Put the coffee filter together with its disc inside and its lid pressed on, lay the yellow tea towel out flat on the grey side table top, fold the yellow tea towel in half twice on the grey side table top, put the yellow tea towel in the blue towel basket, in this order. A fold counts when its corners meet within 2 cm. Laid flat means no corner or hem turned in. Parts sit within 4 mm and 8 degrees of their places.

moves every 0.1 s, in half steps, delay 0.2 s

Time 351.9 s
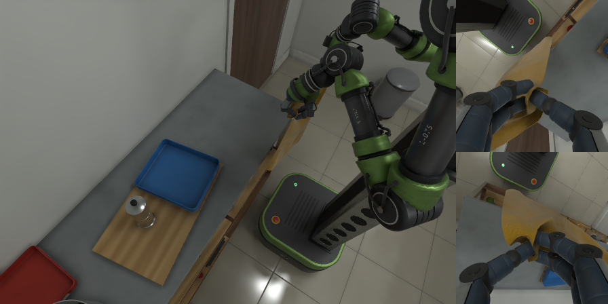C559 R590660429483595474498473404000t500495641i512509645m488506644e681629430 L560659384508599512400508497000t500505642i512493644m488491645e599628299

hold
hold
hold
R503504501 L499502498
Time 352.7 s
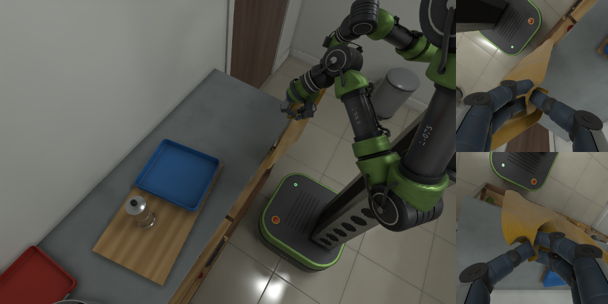C559 R590661429483595474498473404000t500495641i512509645m488506644e681629430 L560661384508599512400508497000t500505642i512493644m488491645e599628299

R501560502e502552499 L499560498e501550497
R501564502e502552499 L499564498e501552497
R503560501e502552499 L499560498e501552497
R503556501e502552499 L499554498e500552500
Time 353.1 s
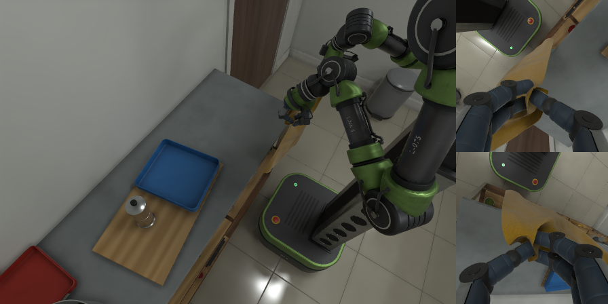C559 R589670429483595474498473404000t500495641i512509645m488506644e681636430 L560670384507599512400508497000t500505642i512493644m488491645e599635299

R503554501e500552500 L499550498e500552500
R503554501e500552500 L499552498e500552500
R503550501e500552500 L499550498e500552500
R503552501e500552500 L499550498e500552500
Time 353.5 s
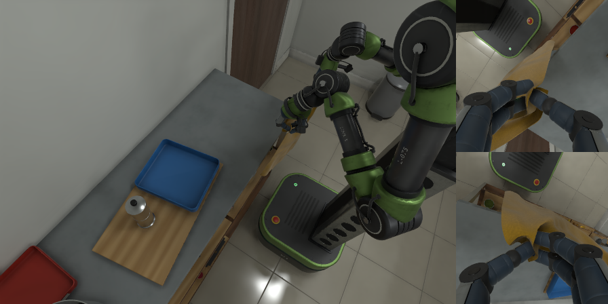C559 R589680429483595474498473404000t500495641i512509645m488506644e681645430 L560679384508599512400508497000t500505642i512493644m488491645e599644299

R503552501e500552500 L499550498e500552500
R503552501e500554500 L499550498e501554502
R503554501e500554500 L499552498e500554500
R503554501e499554498 L499552498e500554500
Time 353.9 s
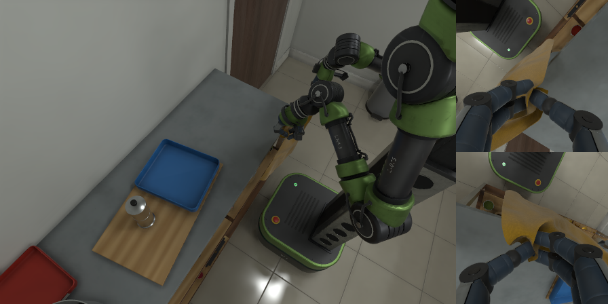C559 R590689428483595474498473404000t500495641i512509645m488506644e681654430 L560688384508599512400508497000t500505642i512493644m488491645e599653299

R501552502e497554499 L499550498e501554502
R501552502e497554499 L499550498e501554502
R501552502e499554498 L499552498e501554502
R503554501e500554500 L499554498e500554500
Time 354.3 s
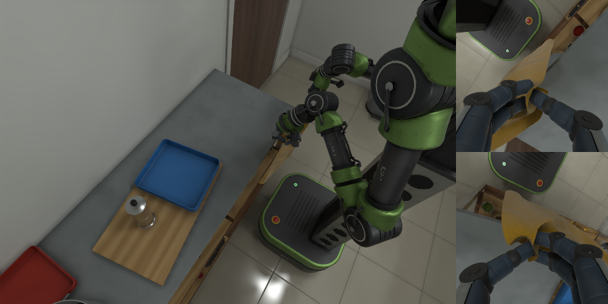C559 R590698428483595474498473404000t500495641i512509645m488506644e681663430 L560697383508599512400508497000t500505642i512493644m488491645e600662299

R503552501e500554500 L499552498e499554503
R503548501e497554499 L499546498e499556503
R503538501e496552500 L500536500e498552505
R503524501 L500524500
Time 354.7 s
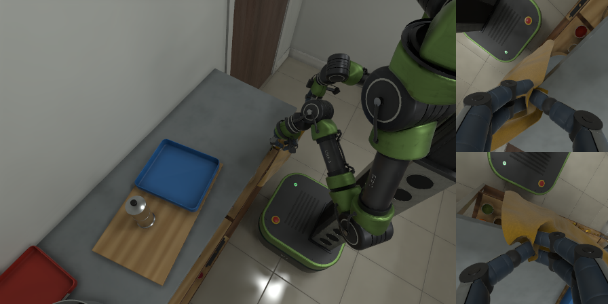C559 R590707428483595474498473404000t500495641i512509645m488506644e681673430 L560707383508599512400508497000t500505642i512493644m488491645e600671299

hold
hold
hold
hold
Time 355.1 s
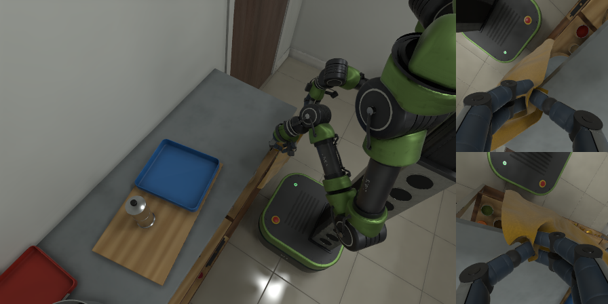C559 R590711428483595474498473404000t500495641i512509645m488506644e681679430 L560711384507599512400508497000t500505642i512493644m488491645e599678299

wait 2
R499502503 L496500500
R494504505 L493500503
R481506511 L483502510
R471508518500502500500 L471506518
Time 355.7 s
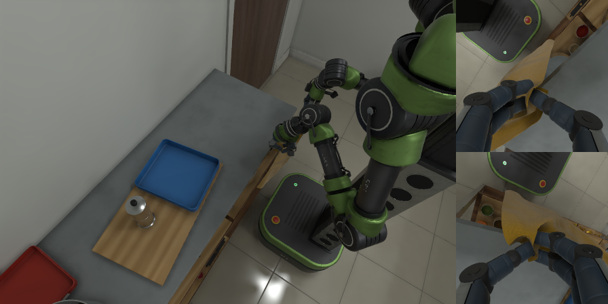C559 R589711429483595474498473404000t500495641i512509645m488506644e681679430 L560711384507599512400508497000t500505642i512493644m488491645e599678299

R460510522 L459510525500498500500
R455512527502502499500 L450510531
R452512530502502499500 L449512534
R451512533 L450514535501498502500
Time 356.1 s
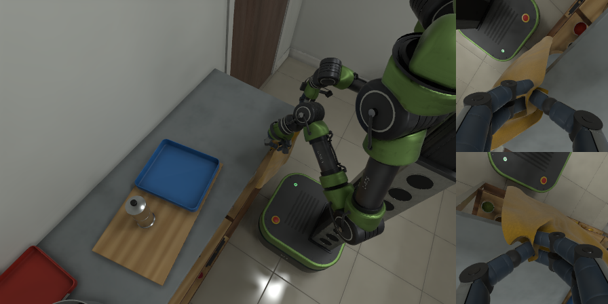C559 R584713431482595474497473404000t500495641i512509645m488506644e676681428 L555712387508599512400508496000t500505642i512493644m488491645e600679304

R451512533500504500500 L451516533
R450512531 L450518531
R452514530501504502500 L451520528
R454518529501504502500 L454520529501498502500
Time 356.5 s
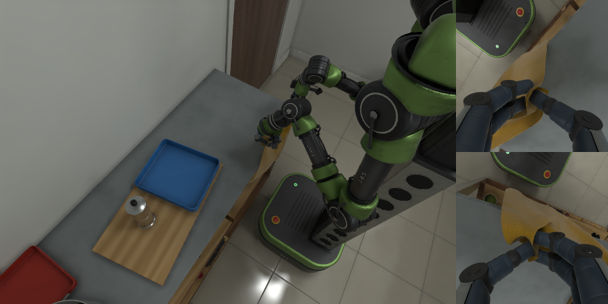C559 R576715437482595474495473404000t500495641i512508645m488506644e667683426 L546715393507599512400508496000t500505642i512493644m488492645e599682313

R455520531501506502500 L454520529
R453522532501506502500 L454520529503498501500
R453522532503506501500 L454520529503498501500
R454522529503506501500 L452520530
